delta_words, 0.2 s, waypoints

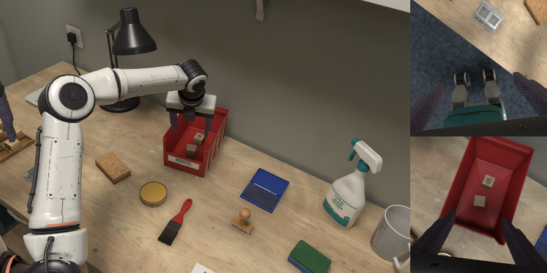R 18 670 807, 4 94 35, 99 1 -13, 85. L -438 519 549, 0 100 0, 97 0 23, 128. Camera 1713, 6 65 76, 100 -9 0

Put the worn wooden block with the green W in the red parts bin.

R left 11 up 30 near 31 tipaway 0 open 34 L right 0 tipaway 0
